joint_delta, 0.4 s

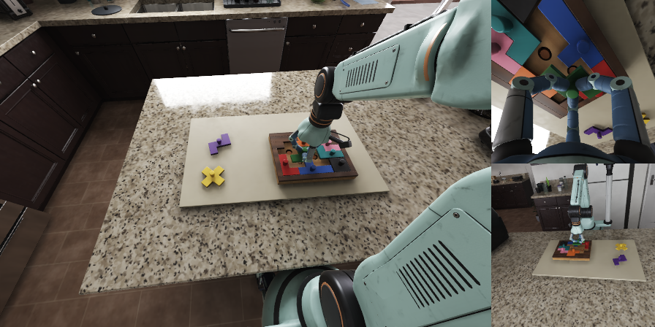R joints 5 1 118 1 51 -112, 363 -34 86, 0 0 -100, -27 96 0, 12, tips 0 -15 131, 12 6 132, -12 7 132. Torso joints 235. Base. Camera 44 202 554, 54 -6 -84, -11 -99 0

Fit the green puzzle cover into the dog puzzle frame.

R499506507500487511488t500508495i490494493m511494493 B500500500
